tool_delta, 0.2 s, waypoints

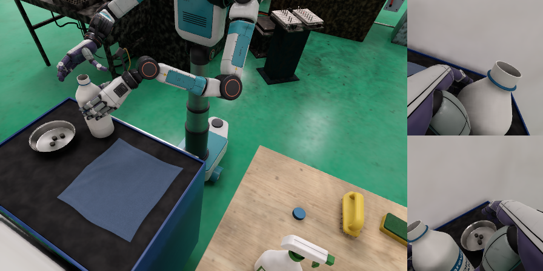R -400 525 729, 34 49 -80, -92 0 -39, 93, tips 15 -28 112, 21 121 107, 4 123 111, -12 123 108, -30 117 86. L -353 557 634, -86 50 13, 15 -1 99, 93, tips 15 19 117, 21 -108 116, 4 -110 120, -13 -110 117, -28 -105 96. Camera 779, 4 75 66, 100 -5 0

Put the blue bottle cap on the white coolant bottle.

R500500500t500500500i500500500m500500500r500500500l501499500 L493499465t500498501i500499499m500499500r500499499l500499499
